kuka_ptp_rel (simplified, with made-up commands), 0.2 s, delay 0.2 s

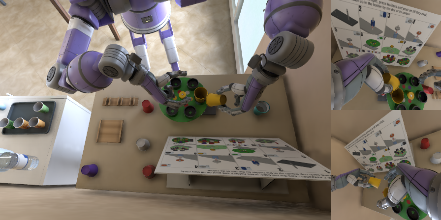R joints 107 33 -55 112 77 -70 121, 513 69 222, -16 92 -36, 79 -10 -61, 65, tips 15 7 124, 24 86 125, 6 87 125, -10 40 66. L joints -27 133 60 80 132 -67 44, 569 177 180, -44 -59 -68, -83 -2 56, 32, tips 15 -22 124, 23 -69 126, 6 -68 125, -10 -40 63. Torso joints 310. Camera 782 16 721, -39 -4 -92, 20 97 -13

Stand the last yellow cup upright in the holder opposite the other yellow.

R: PTP_REL {A1 -4.49, A2 2.37, A3 3.00, A4 2.41, A5 -2.12, A6 5.60, A7 3.78}
R: GRIP(64.8)
L: PTP_REL {A1 0.95, A2 -4.68, A3 0.00, A4 5.84, A5 3.63, A6 5.32, A7 8.47}
L: GRIP(27.9)
